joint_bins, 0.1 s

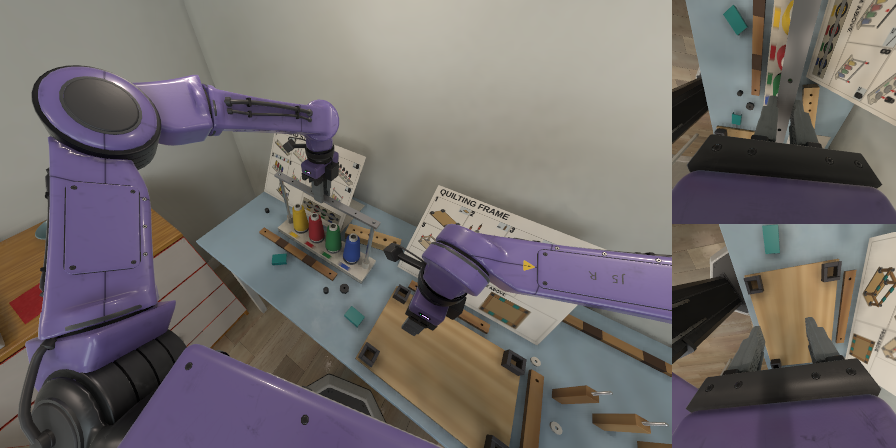R joints 117 40 75 134 79 94 -14, 320 -80 1031, 0 0 -100, 97 -26 0, 58. L joints 135 25 33 85 -20 -82 -54, 563 214 1055, -1 0 -100, 96 -29 -1, 21. Torso joints 780. Base. Camera 123 25 1492, 61 21 -76, 32 -95 0

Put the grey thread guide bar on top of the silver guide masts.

128 128 128 128 128 128 128 158 128 128 128 129 127 129 128 0 128 128 128 128
